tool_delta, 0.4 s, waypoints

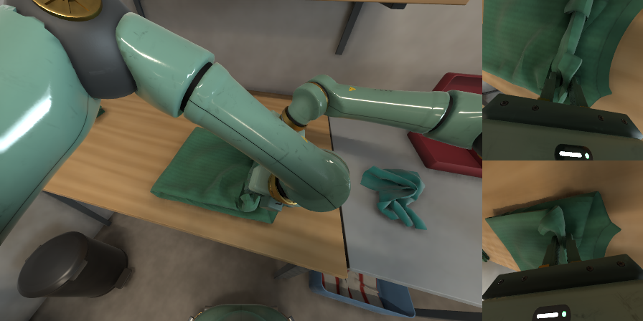R 71 371 356, -42 90 13, 87 44 -21, 14. L 35 373 207, -35 86 37, 89 43 -15, 25. Base. Head 0 50. Camera 411, 0 77 64, 100 0 0

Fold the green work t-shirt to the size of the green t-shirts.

R500502499500500500512 L501502499500500500501 B500500500
